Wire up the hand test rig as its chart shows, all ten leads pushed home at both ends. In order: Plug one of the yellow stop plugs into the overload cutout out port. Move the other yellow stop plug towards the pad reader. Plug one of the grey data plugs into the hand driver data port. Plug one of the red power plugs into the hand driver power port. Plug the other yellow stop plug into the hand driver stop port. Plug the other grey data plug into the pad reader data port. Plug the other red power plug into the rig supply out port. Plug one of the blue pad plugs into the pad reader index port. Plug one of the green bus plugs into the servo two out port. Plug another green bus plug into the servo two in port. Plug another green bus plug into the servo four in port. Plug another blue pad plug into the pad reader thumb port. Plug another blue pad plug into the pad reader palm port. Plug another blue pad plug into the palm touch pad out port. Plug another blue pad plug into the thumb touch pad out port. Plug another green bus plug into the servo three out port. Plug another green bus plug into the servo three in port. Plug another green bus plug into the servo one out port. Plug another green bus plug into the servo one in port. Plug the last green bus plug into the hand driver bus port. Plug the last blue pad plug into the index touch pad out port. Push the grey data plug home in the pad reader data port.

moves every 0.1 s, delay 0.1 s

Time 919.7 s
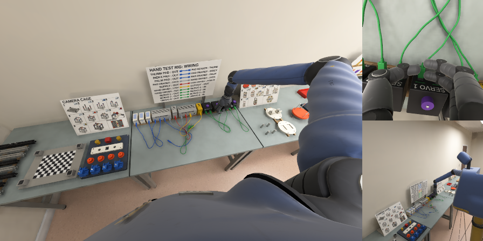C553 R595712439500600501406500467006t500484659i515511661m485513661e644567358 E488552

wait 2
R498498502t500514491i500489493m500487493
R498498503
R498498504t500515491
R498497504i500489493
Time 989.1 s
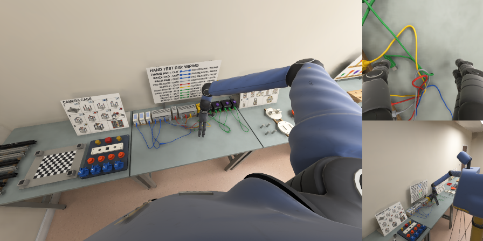C553 R545713398500600495494495400152t500408677i515590678m485591678e631573366 E488552

R499501499
R499500499
R499500499
R499500499t500499499
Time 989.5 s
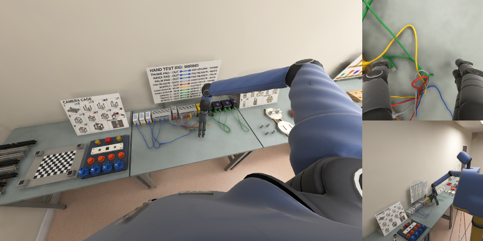C553 R545714398500600495494495400152t500408677i515590678m485591678e631574366 E488552

hold
hold
R499500499
hold
R500500499
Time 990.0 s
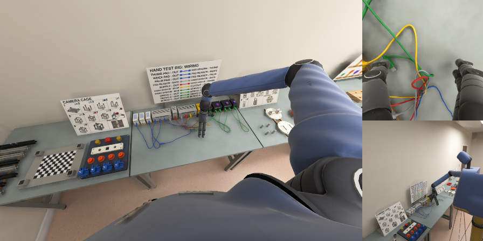C553 R545715398500600495494495400152t500408676i515590678m485591678e631574366 E488552

R500500499
R497500498
R494500498t500501501
R491500498
R491500497
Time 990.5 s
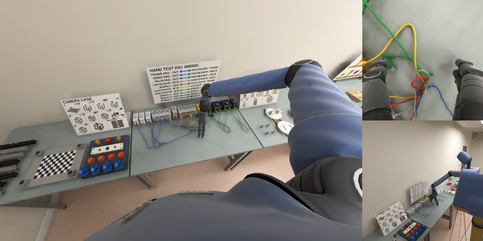C553 R544715398500600496494496400152t500406676i515590678m485591678e630574366 E488552

R491500497499499500500t500503501
R490500497
R490500497t500504502
R490500497
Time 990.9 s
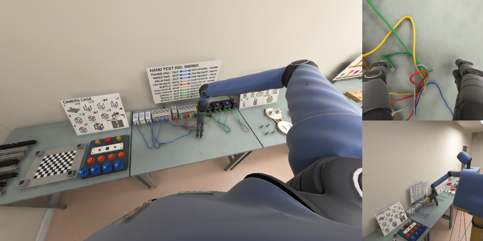C553 R540715398500600496494496400152t500406676i515590678m485591678e628575368 E488552

R492500497t500504502
hold
Rt500504502
Rt500504502
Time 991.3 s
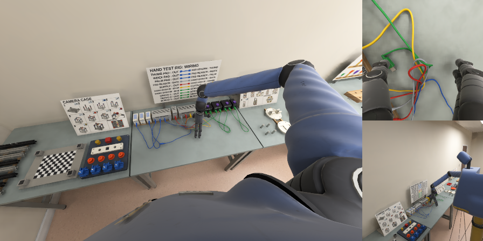C553 R538715397500600496494496400152t500407676i515590678m485591678e626576369 E488552

hold
R499499498t500505501
R499495499497500500500
R503493497
R509494494
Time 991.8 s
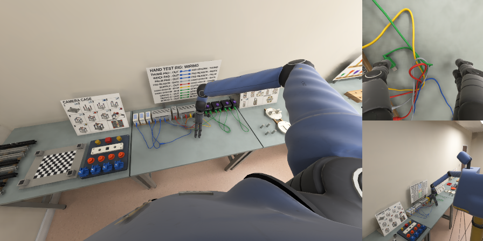C553 R538714397500600495494495400152t500411677i515590678m485591678e626575369 E488552

R514497492t500497499
R515501491t500496499
R512504492
R505505496
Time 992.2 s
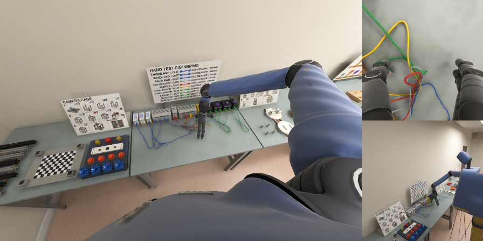C553 R544714394500600494494494400152t500409677i515591678m485591678e631574366 E488552

R500504499
hold
hold
hold
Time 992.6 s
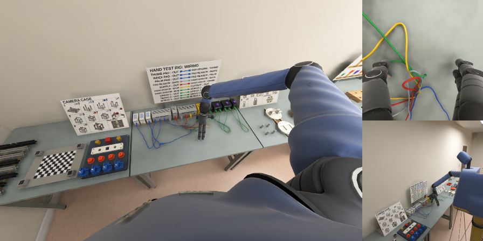C553 R544716394500600493495493400152t500408677i515591678m485591678e632576365 E488552

R500498498
R500497498
R501497500
R502498501
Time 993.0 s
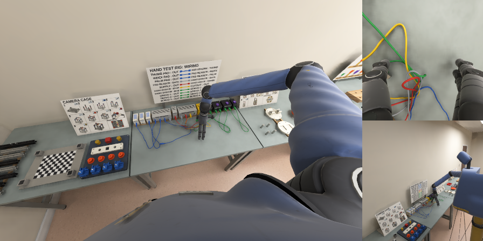C553 R545715394500600494494494400152t500408677i515591678m485591678e632575365 E488552

R502499500
R500500499
hold
hold
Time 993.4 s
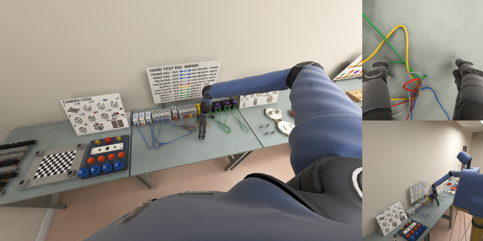C553 R545716394500600494494494400152t500408677i515591678m485591678e632575365 E488552

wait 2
R500499499
R500500499
R499501499
hold
R499500499
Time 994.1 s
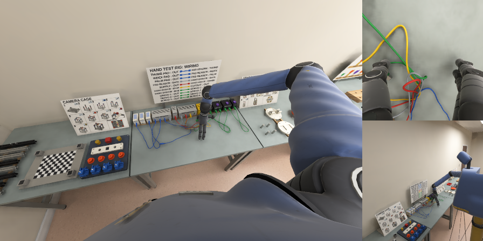C553 R545716394500600494494494400152t500408677i515591678m485591678e632576365 E488552

R499500497
R499500494
R499500493
R500499492
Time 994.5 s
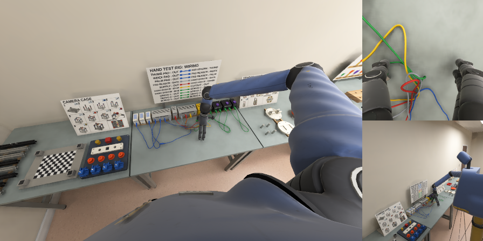C553 R545717393500600494494494400152t500407676i515591678m485591678e633576365 E488552

R499499492
R499499492t500502501
R499499492
R499500492t500503501
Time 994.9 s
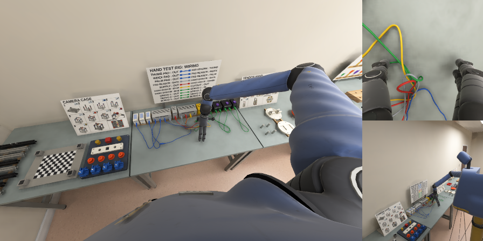C553 R545717390500600494494494400152t500406676i515591678m485591678e634576364 E488552

R499500492
R499499492
R500499494t500504502
hold
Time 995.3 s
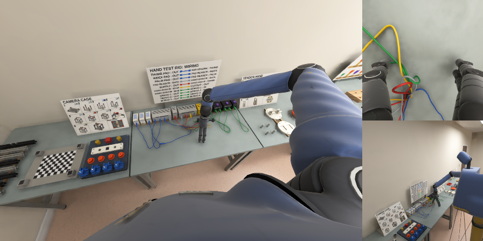C553 R545717387500600494495494400152t500407676i515591678m485591678e634577363 E488552

hold
hold
R499499497
R498499494
R498499492t500503501
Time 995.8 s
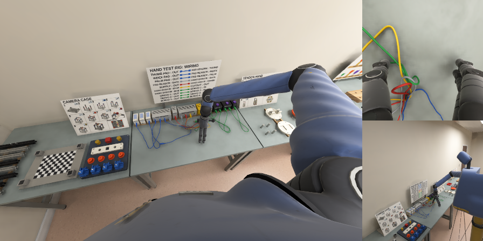C553 R545717386500600494495494400152t500408677i515591678m485591678e635577363 E488552

R498499491
R497500491t500503501
R497500491
R498499491
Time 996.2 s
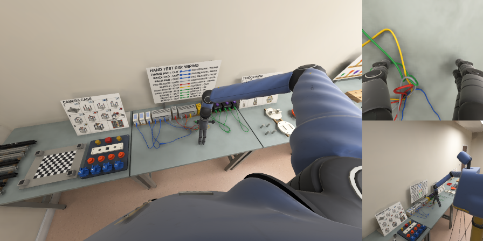C553 R544717383500600494494494400152t500408677i515591678m485591678e635577363 E488552

R498499492
R498500492
R497500491
R498500492
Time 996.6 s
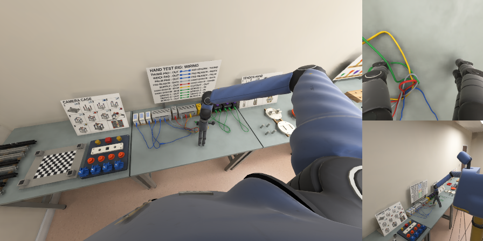C553 R544717380500600495494495400152t500408677i515591678m485591678e635578363 E488552

hold
hold
hold
R498499498
R496499496t500502501
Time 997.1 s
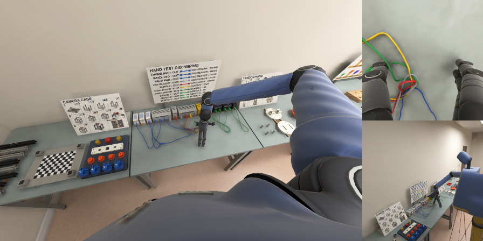C553 R543717379500600495494495400152t500408677i515591678m485591678e636578362 E488552

R495500495
R495500495
R495500495
R494500495
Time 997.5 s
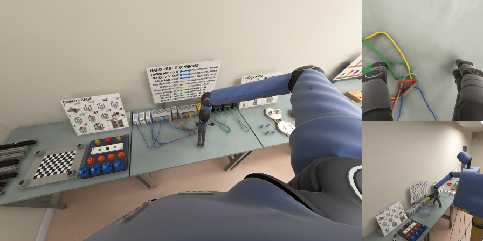C553 R542717378500600494494494400152t500408676i515591678m485591678e634579363 E488552

R496500495
R498500497
hold
hold
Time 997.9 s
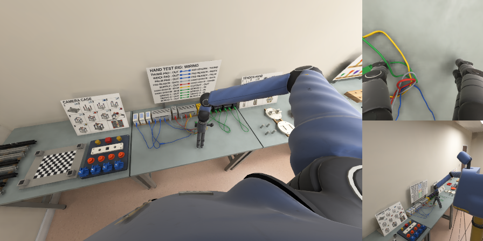C553 R540717377500600495494495400152t500407676i515591678m485591678e634579363 E488552

R499497498
R500495499
R500493501t500503501
R500492503t500501501
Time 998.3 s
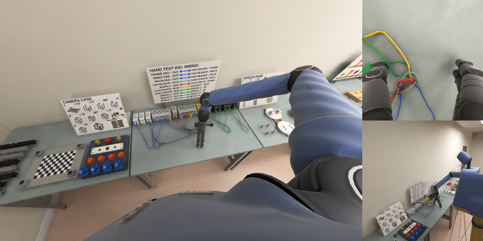C553 R541716376500600494494494400152t500410677i515591678m485591678e634578363 E488552

R500490506t500499499
R501489508t500498499
R501486510
R500483511
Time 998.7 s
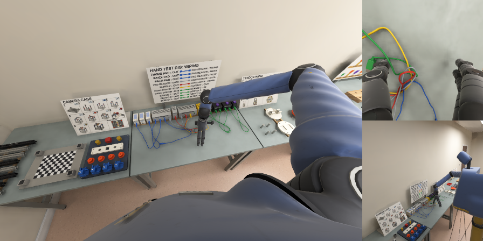C553 R541712379500600494494494400152t500409677i515591678m485591678e634577363 E488552

R499481510
R499481508
R499487505
hold
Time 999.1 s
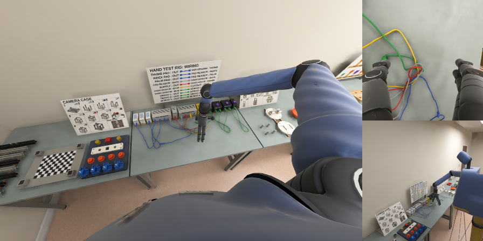C553 R541705384499600494494494400152t500408677i515591678m485591678e635573364 E488552

hold
hold
hold
R499498500500501500500t500502501i500498501m500498501
R499498502501502500500t500507502i500495502m500494502
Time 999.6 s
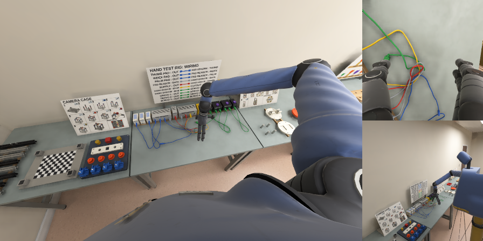C553 R541704384500600494494494400152t500409677i515590678m485591678e635572364 E488552

R499497505502505500500t500506500i500493500m500495500
R499496507502508500500t500510499i500490499m500492499e500497500
R500495509502509499500t500508499i500491499m500491499
R501495511502510499500t500508499i500490499m500489499
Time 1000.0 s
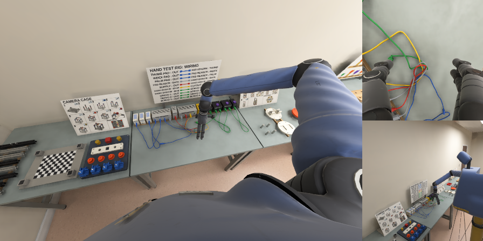C553 R541704387499600495487495401143t500417678i515582679m485583679e635572364 E488552

R501495512502511499500t500506500i500489500m500488500
R501495512503512500500t500506500i500489500m500488500
R501496512502512500500t500506500i500489500m500488500
R501497512501513499500t500507500i500489500m500488500
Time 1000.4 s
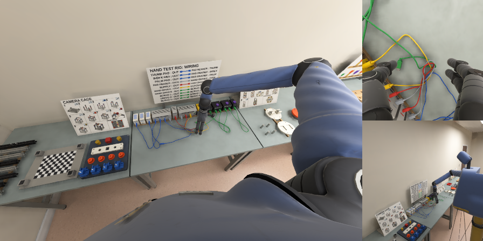C553 R542702393499600499470499404120t500426677i515568678m485569678e635571364 E488552

R499498514501514499500t500507500i500489500m500488500
R499500515501515500500t500508499i500489500m500488500
R499501515501515500500t500509499i500488500m500488498
R499501515501515500500t500509500i500488495m500488493
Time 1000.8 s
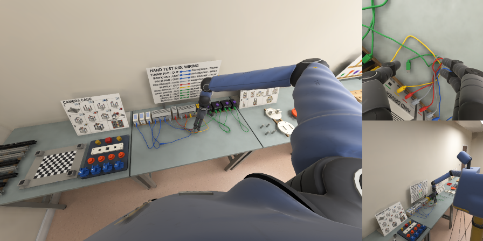C553 R542702399500600500451500413097t500435677i515555678m485554678e634572364 E488552

R499501515500515500500t500509500i500488489m500488487
R500503516500514500500t500509500i500487483m500487485e493503504
R499509516501513500500t500510498i500489487m500489489
R497514515501511500500t500512491i500490493m500490495
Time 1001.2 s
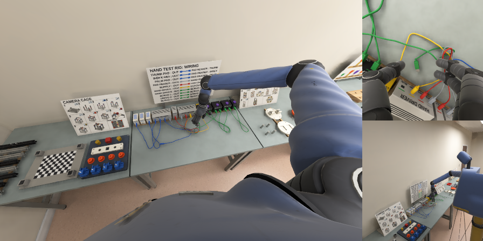C553 R542704406500600499432499426068t500447677i515537667m485536665e632574366 E488552

R498516510500508500500t500512486i500491498m500492499
R499515505500505500500t500512485i500494500m500495500
R499511501t500510491
R499506499t500508496i500499500
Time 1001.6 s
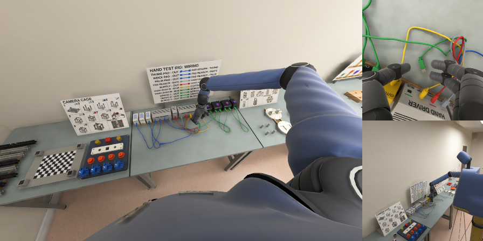C553 R542711411500600499423499436041t500463663i515526660m485526660e628578367 E488552

R499502498t500506499
Rt500505500
Rt500499500i500497499m500497499
Rt500502500i500499500m500500499
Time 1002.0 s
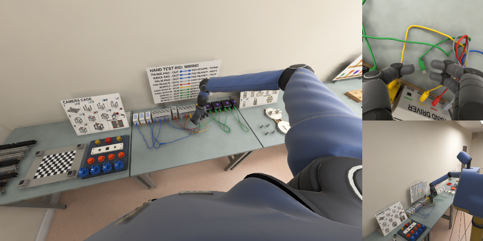C553 R541713412500600500423500436031t500472659i515525660m485525660e628579367 E488552

Rm500501500
Ri500501500m500501500
R499500499
R500506499501498500500
R501513500501496499500
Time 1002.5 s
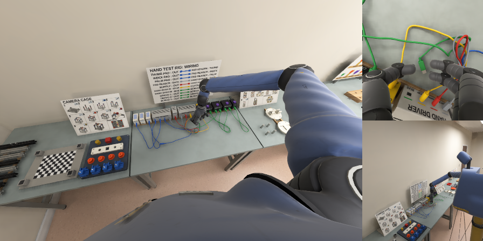C553 R541713412500600500423500436029t500473659i515525660m485525660e628579367 E488552

R501515500
R500513500
R500510499
R500507499
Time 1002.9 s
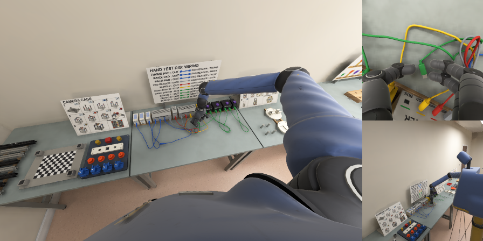C553 R542719412501600500426501433029t500474659i515525660m485525660e626583367 E488552

hold
hold
R499499499
hold
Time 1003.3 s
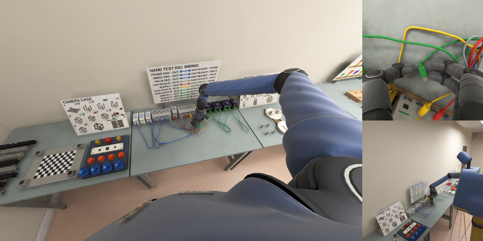C553 R542722412501600501426501433029t500474659i515525660m485525660e626584367 E488552

hold
Rt500504500i500496500m500496500
Rt500502500i500499500m500499500
R500498499t500502500i500497500m500498500
Ri500499500
Rt500503498i500497499m500498499
